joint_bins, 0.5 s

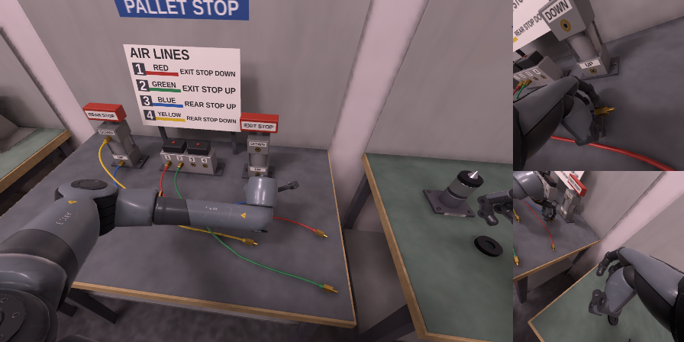R joints 6 39 28 138 66 -109 0, 432 -346 270, 0 0 -100, 90 44 0, 15, tips 17 24 108, 26 68 109, 6 44 75, -13 40 67. L joints 51 46 -79 101 23 -77 121, 598 114 12, 10 -15 -98, -79 -61 1, 4, tips 17 -31 107, 25 -58 108, 6 -45 63, -14 -43 56. Torso joints 708. Base. Head 14 44. Camera 130 20 617, 70 17 -69, 24 -97 0

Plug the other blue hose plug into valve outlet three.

127 128 128 128 127 129 128 40 128 128 128 128 128 128 128 128 128 128 128 128 131 131 131 133 138 107 134 0 128 128 128 128 128 128 128 128 128 128 128 128 129 128 128 128 128 128
